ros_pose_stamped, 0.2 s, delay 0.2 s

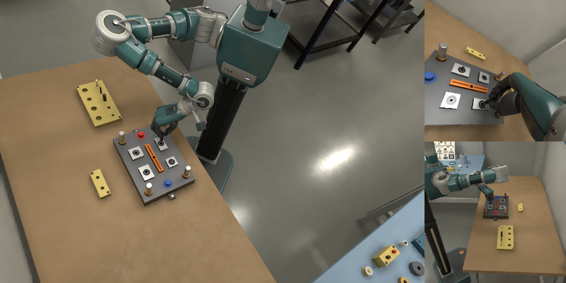R 378 -136 115, 2 -6 -100, 55 -83 6, 1, tips 14 39 124, 23 54 125, 6 56 125, -10 42 58, -22 41 52. Base. Camera 934 80 980, -58 -4 -81, -37 91 21
pose: {position: {x: 0.3782, y: -0.1364, z: 0.1152}, orientation: {x: 0.957, y: 0.288, z: -0.001, w: 0.031}}
gripper: {position: 0.0014}
thumb: {thumb_x: 0.0143, thumb_y: 0.0386, thumb_z: 0.1244}
index: {index_x: 0.0232, index_y: 0.0540, index_z: 0.1255}
middle: {middle_x: 0.0057, middle_y: 0.0560, middle_z: 0.1251}
ring: {ring_x: -0.0103, ring_y: 0.0419, ring_z: 0.0576}
little: {little_x: -0.0220, little_y: 0.0409, little_z: 0.0524}
base: {forward: 0.0000, left: 0.0000, turn_left: 0.000}

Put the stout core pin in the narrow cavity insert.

pose: {position: {x: 0.3782, y: -0.1352, z: 0.1047}, orientation: {x: 0.957, y: 0.288, z: -0.003, w: 0.036}}
gripper: {position: 0.0000}
thumb: {thumb_x: 0.0149, thumb_y: 0.0467, thumb_z: 0.1218}
index: {index_x: 0.0221, index_y: 0.0493, index_z: 0.1238}
middle: {middle_x: 0.0057, middle_y: 0.0522, middle_z: 0.1235}
ring: {ring_x: -0.0106, ring_y: 0.0422, ring_z: 0.0581}
little: {little_x: -0.0217, little_y: 0.0409, little_z: 0.0523}
